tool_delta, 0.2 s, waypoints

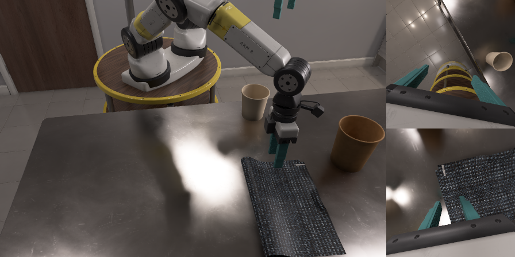R 236 639 623, 1 100 -5, 6 -5 -100, 47. L 322 382 1099, 0 100 0, -60 0 -80, 110. Camera 1577, 0 65 76, 100 1 0

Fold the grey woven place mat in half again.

R501498511500500496500 L500500500500500500500
